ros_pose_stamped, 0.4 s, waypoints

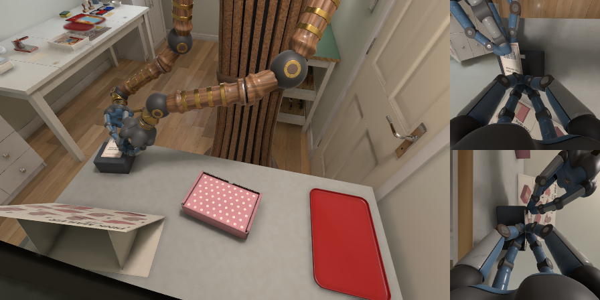R 396 -503 76, 88 47 -10, 40 -61 68, 6, tips 0 -12 181, 13 1 181, 0 14 180, -12 0 180. L 462 -431 95, 10 -61 -79, -72 50 -48, 0, tips 0 7 178, 10 -1 179, 0 -9 180, -10 -1 179. Base. Camera 948 48 751, -65 -11 -75, -20 98 3
right_pose: {position: {x: 0.3963, y: -0.5026, z: 0.0761}, orientation: {x: 0.603, y: 0.430, z: 0.666, w: 0.089}}
right_gripper: {position: 0.0062}
right_thumb: {thumb_x: 0.0000, thumb_y: -0.0118, thumb_z: 0.1810}
right_index: {index_x: 0.0126, index_y: 0.0006, index_z: 0.1808}
right_middle: {middle_x: 0.0004, middle_y: 0.0140, middle_z: 0.1804}
right_ring: {ring_x: -0.0122, ring_y: 0.0004, ring_z: 0.1801}
left_pose: {position: {x: 0.4620, y: -0.4308, z: 0.0950}, orientation: {x: 0.385, y: -0.863, z: 0.315, w: 0.085}}
left_gripper: {position: 0.0000}
left_thumb: {thumb_x: 0.0000, thumb_y: 0.0072, thumb_z: 0.1782}
left_index: {index_x: 0.0100, index_y: -0.0008, index_z: 0.1792}
left_middle: {middle_x: 0.0004, middle_y: -0.0094, middle_z: 0.1799}
left_ring: {ring_x: -0.0095, ring_y: -0.0013, ring_z: 0.1793}
base: {forward: 0.0000, left: 0.0000, turn_left: 0.000}

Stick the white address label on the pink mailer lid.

right_pose: {position: {x: 0.3985, y: -0.5031, z: 0.0755}, orientation: {x: 0.604, y: 0.429, z: 0.666, w: 0.089}}
right_gripper: {position: 0.0000}
right_thumb: {thumb_x: 0.0000, thumb_y: 0.0180, thumb_z: 0.1595}
right_index: {index_x: -0.0277, index_y: -0.0005, index_z: 0.1489}
right_middle: {middle_x: -0.0002, middle_y: -0.0278, middle_z: 0.1489}
right_ring: {ring_x: 0.0269, ring_y: 0.0004, ring_z: 0.1483}
left_pose: {position: {x: 0.4638, y: -0.4320, z: 0.0871}, orientation: {x: 0.385, y: -0.864, z: 0.315, w: 0.083}}
left_thumb: {thumb_x: 0.0000, thumb_y: -0.0219, thumb_z: 0.1566}
left_index: {index_x: -0.0329, index_y: 0.0001, index_z: 0.1437}
left_middle: {middle_x: 0.0002, middle_y: 0.0350, middle_z: 0.1422}
left_ring: {ring_x: 0.0342, ring_y: 0.0000, ring_z: 0.1430}
base: {forward: 0.0001, left: 0.0001, turn_left: 0.000}
